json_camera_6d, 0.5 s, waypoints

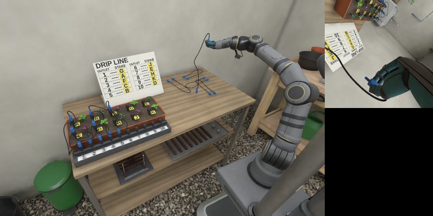R 248 -349 915, -53 -48 70, -85 33 -41, 8, tips 13 29 104, 17 50 105, 4 50 105. Base. Camera 1544, 0 -78 -63
{"arm": {"position": [0.248, -0.349, 0.915], "rotation": [0.038, 0.814, 0.579, -0.850, 0.331, -0.410], "gripper": 0.008, "thumb": [0.013, 0.029, 0.104], "index": [0.017, 0.050, 0.105], "middle": [0.004, 0.050, 0.105]}, "base": [0.000, 0.000, 0.000]}

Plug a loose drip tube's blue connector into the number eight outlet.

{"arm": {"position": [0.246, -0.350, 0.918], "rotation": [0.039, 0.816, 0.577, -0.849, 0.331, -0.411], "gripper": 0.000, "thumb": [0.013, 0.043, 0.100], "index": [0.017, 0.041, 0.102], "middle": [0.004, 0.046, 0.103]}, "base": [-0.002, 0.000, 0.001]}
